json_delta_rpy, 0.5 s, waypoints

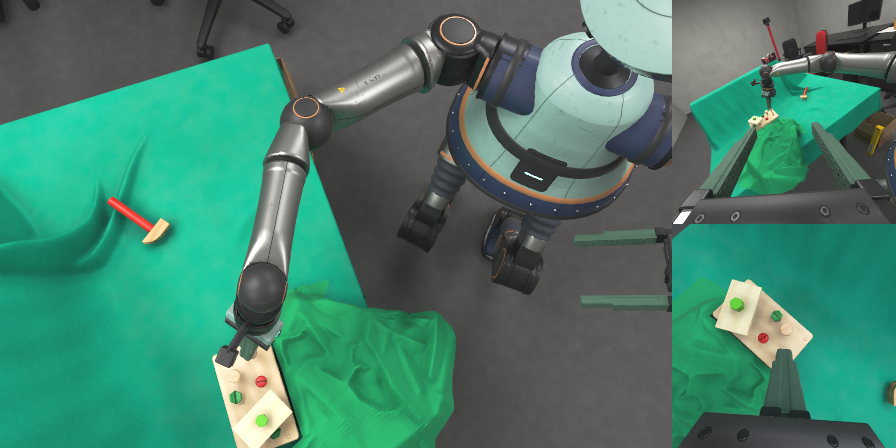R 659 -334 186, 39 -6 -92, -14 -99 1, 0. L 365 68 419, 36 -87 -34, -93 -29 -24, 80. Camera 646 -168 1137, -26 -13 -96, -43 90 0

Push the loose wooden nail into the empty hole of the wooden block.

{"right": {"position": {"x": 0.1, "y": 0.3, "z": -6.0}, "rotation": {"roll": 0.0, "pitch": -0.1, "yaw": 0.0}}, "left": {"position": {"x": 0.0, "y": 0.0, "z": -0.2}}}
